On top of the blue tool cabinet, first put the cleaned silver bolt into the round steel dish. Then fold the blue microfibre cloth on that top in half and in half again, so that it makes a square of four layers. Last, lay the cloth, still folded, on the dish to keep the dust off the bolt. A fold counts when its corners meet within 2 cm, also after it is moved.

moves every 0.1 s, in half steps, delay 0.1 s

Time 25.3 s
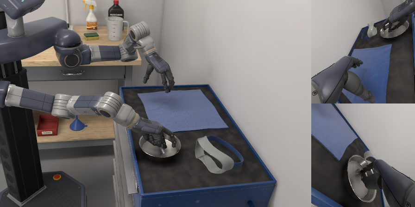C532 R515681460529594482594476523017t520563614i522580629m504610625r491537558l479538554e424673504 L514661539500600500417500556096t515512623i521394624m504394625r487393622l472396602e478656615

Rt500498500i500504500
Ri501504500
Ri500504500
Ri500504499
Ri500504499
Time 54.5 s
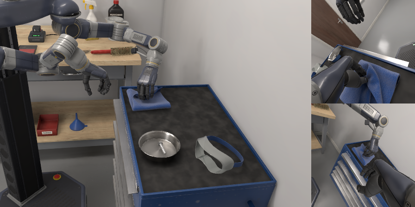C532 R454656511500600500581500559029t515525625i521568625m504569625r488569621l473570609e398647543 L500679546499600501535500594000t515462626i521447626m505447626r488453622l472451609e465635628

L492492503500480500500e482494519
L487486509500460500500e467492533
L485484513500452500500e461492537
L485484513500452500500e461490535
L487484511500454500500e461484535
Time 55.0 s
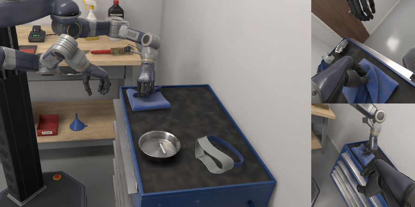C532 R454656511500600500581500559029t515525625i521568625m504569625r488569621l473570609e398647543 L498677548499600501507500600000t514462626i521447626m505447626r488453622l472451609e459633634

L487484509500454500500e463482531
L485484509500452500500
L485486511500452500500
L487490511500452498500
L485496511500452500500
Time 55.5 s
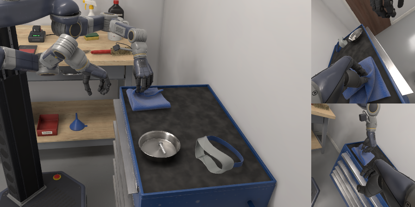C532 R454656511500600500581500559029t515525625i521568625m504569625r488569621l473570609e398647543 L495673551500600500458500591000t513462625i521448626m505446626r488453622l472451609e448627643

L485500511500454500500
L487502511502454500500e487484509
L487504511502452500500e493488505
L485506511500452500500e496496502
L485508511500452500500e502510496
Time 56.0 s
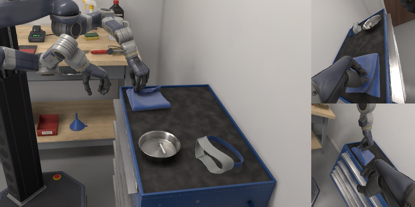C532 R454656511500600500581500559029t515525625i521568625m504569625r488569621l473570609e398647543 L492674554500600501426499567000t513462625i521448626m505446626r488453622l472451609e445625645

L485506511500452500500e511512491
L487506509500452500500
L487506509500452500500
L485506509500452500500
L487506509502456500500
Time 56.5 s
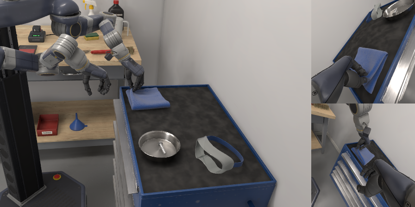C532 R454656511500600500581500559029t515525625i521568625m504569625r488569621l473570609e398647543 L489676557500600500404500528000t512462625i521448626m505446626r488453622l472451609e447628643

L491504507502472500500
hold
L496498500
hold
L498498500500502500500
L502500498500508500500
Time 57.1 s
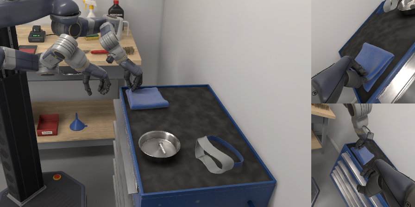C532 R454656511500600500581500559029t515525625i521568625m504569625r488569621l473570609e398647543 L488677559500600501401499512000t511462625i521448626m505445627r488453622l472451609e452631640

L508500499500514500500
L510498501500518500500e483486511
L508498501500518500500
L504498500
hold
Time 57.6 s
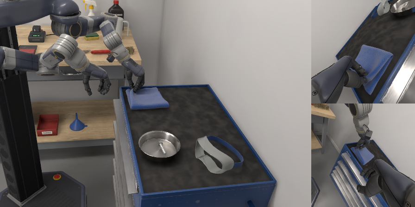C532 R454656511500600500581500559029t515525625i521568625m504569625r488569621l473570609e398647543 L491677559499600501403499524000t512462625i521448626m505445627r488453622l472451609e449629642

hold
hold
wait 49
L490500499500490500500
L482502498500480500500
L480504496500476500500
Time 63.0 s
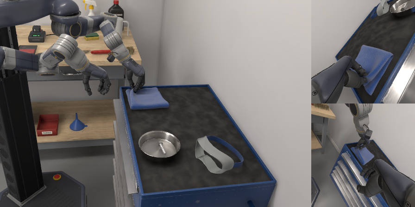C532 R454656511500600500581500559029t515525625i521568625m504569625r488569621l473570609e398647543 L490677559499600501402499522000t511462625i521448626m505445627r488453622l472451609e449629642

L480504496500476500500
L486502497500486500500
L494498499
hold
hold
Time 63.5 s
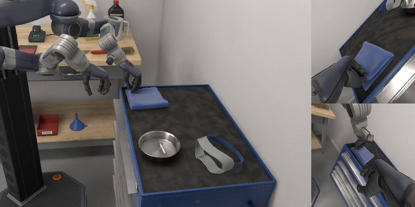C532 R454656511500600500581500559029t515525625i521568625m504569625r488569621l473570609e398647543 L487678558499600500400499507000t511462625i521448626m505445627r488453622l472451609e453632638

hold
Lt508463481i498519491m499512494r500497500l500498500
Lt506484492i500500498m499500497r500492500l499490501
Lt504507499i500487500m499488499r499482501l499483501
Lt504515500i499484501m500488499r500482500l500483500
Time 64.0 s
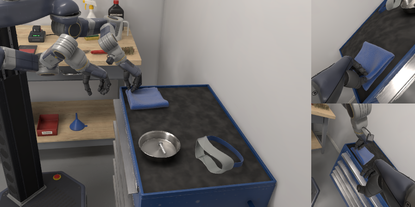C532 R454656511500600500581500559029t515525625i521568625m504569625r488569621l473570609e398647543 L487678558499600500400499507001t512460624i522446626m504443626r487448622l471445610e453632639

Lt503518501i499484499m500488500l501490499
Lt501511500i499492499m500494500r501493499l501493499
Lt500503500i500498499m500498500
Lr500498500
L496482498m500501500
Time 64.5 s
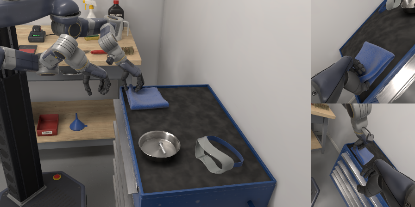C532 R454656511500600500581500559029t515525625i521568625m504569625r488569621l473570609e398647543 L487678558499600500400499507032t515477624i521430625m504430625r488431621l472429609e453632639

L498456498e510476499
L511448491500514500500e506468503
L530456479500536500500e497474506
L545472472500550500500e493486507
L551490470500554500500e498498502
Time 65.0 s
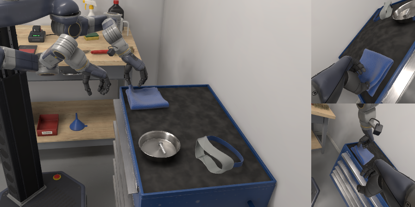C532 R454656511500600500581500559029t515525625i521568625m504569625r488569621l473570609e398647543 L492668555499600501403499525031t515476625i521430625m504431625r488430622l472428609e455627639

L553500469498556500500e502506498
L551504468498558500500e508508495
L551504468498558498500
L551504468498556498500
L551502468498556500500
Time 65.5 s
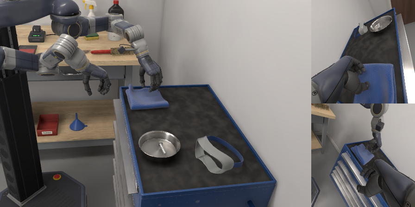C532 R454656511500600500581500559029t515525625i521568625m504569625r488569621l473570609e398647543 L507668547499600501429499571031t515476625i521430625m504431625r488430622l472428609e457627637

L551502468500558500500
L549504468500556498500
L549504470498554498500
L534502479498540498500e536506457
L511500491500518498500
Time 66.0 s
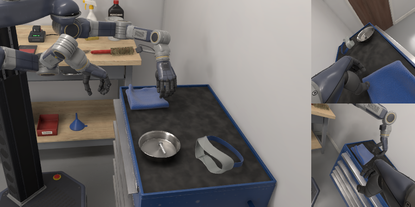C532 R454656511500600500581500559029t515525625i521568625m504569625r488569621l473570609e398647543 L521669538499600500473500596031t515476625i521430625m504431625r488430622l472428609e469631625

hold
hold
L498500502
L500518500
L500534500
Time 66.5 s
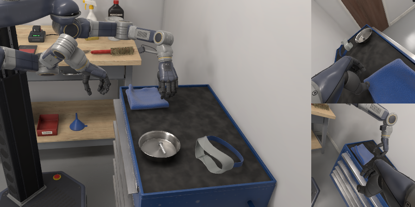C532 R454656511500600500581500559029t515525625i521568625m504569625r488569621l473570609e398647543 L522671538499600500477499597031t515476625i521430625m504431625r488430622l472428609e471632622

L498540502
L498540502
L498532500e496514500
L496524500
hold
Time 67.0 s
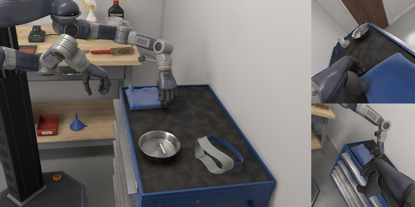C532 R454656511500600500581500559029t515525625i521568625m504569625r488569621l473570609e398647543 L522680538499600500477499597031t515476624i521430625m504431625r488430622l472428609e469636622

L498502500
Lt500499500
hold
Lt500496500i500503500m500504500r500504500l500505500
Lt500495500i500504500m500505500r500505500
Lt500495500i500504500m500505500r500505500l501505500
Lt500495500i500504500m500505500r500505500l501505500
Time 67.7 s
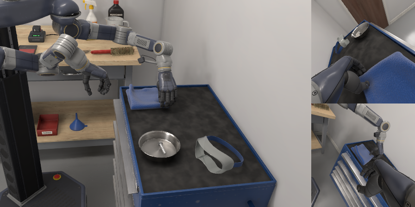C532 R454656511500600500581500559029t515525625i521568625m504569625r488569621l473570609e398647543 L522681538499600501477499597025t515473625i521433625m504434625r488433622l472432609e469637622

Lt500495500i500504500m500505500r500505500l500505500
Lt500495500i500504500m500505500r500505500l500505500
L496500500t500494499i500505500m500505500r500505500l500505500
Lt500493499i500505500m500505500r500505500l500505500
Li500505500m500506500r500505500l500505500
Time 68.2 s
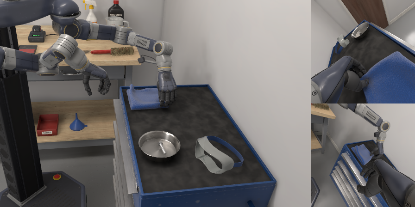C532 R454656511500600500581500559029t515525625i521568625m504569625r488569621l473570609e398647543 L522681538499600501477499597014t515469625i521438625m504441626r488441622l472440609e469637622

Lt500495500i500506500m500506500r500505500l500505500
Lt500498499i500507499m500507499r500505500l500505500
Li500508499m500507499r500505500l500505500
Li500508499m500508499r500505500l500505500
L498500500i500507499r500504500
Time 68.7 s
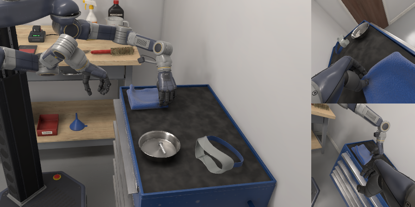C532 R454656511500600500581500559029t515525625i521568625m504569625r488569621l473570609e398647543 L522681538499600500477499597009t514470625i521444626m503448626r488449622l472448609e469637622

Li500507498
Lt502480494i499509496m501506496
Lt504466487i498516493m502510494
Lt506456479i497521489m502513492
hold
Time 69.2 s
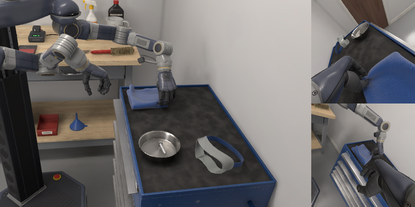C532 R454656511500600500581500559029t515525625i521568625m504569625r488569621l473570609e398647543 L522681538499600500477499597004t514469625i520449626m504450627r488453622l472451609e469637622

Li500522489
Lt506459479i498523489
hold
Lt506459479
Lt506458479
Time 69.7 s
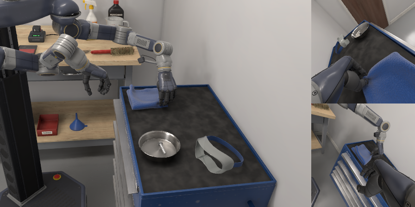C532 R454656511500600500581500559029t515525625i521568625m504569625r488569621l473570609e398647543 L522681538499600500477499597003t514467625i521449626m504450627r488453622l472451609e469637622

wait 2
Lt505462482i498520490m501512493r500498500l500498500
Lt503478491i499507496m500501496r500492500l499492501
Lt501499499i500489501m500488499r499483500l499486501
Lt501507500i500485500m501487500r500486500l500485500
Lt501510500i500485499m501487499
Lt501510501i500491498r500494500l501493499
